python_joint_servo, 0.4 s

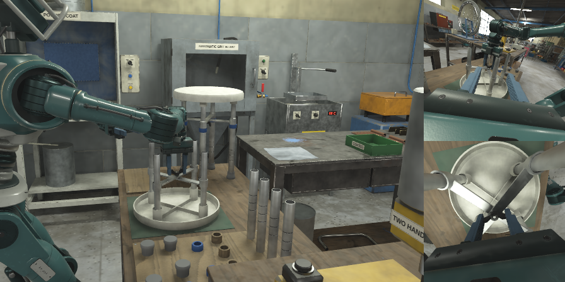R joints 73 31 -83 85 -105 87 161, 505 -139 154, 0 0 -100, -96 30 0, 45. L joints 69 59 -102 91 12 54 -128, 458 143 250, 12 -99 0, -99 -12 0, 56. Torso joints 402. Base. Camera -176 -1268 607, 58 78 -25, 81 -59 2
right.servo_j([1.266, 0.534, -1.454, 1.486, -1.829, 1.511, 2.815])
right.gripper.move(0.045)
left.servo_j([1.204, 1.037, -1.775, 1.586, 0.206, 0.937, -2.227])
left.gripper.move(0.056)
torso.move(0.402)
base.move(0.000, 0.000, 0.000)

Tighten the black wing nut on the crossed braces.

right.servo_j([1.264, 0.531, -1.454, 1.481, -1.828, 1.514, 2.831])
right.gripper.move(0.059)
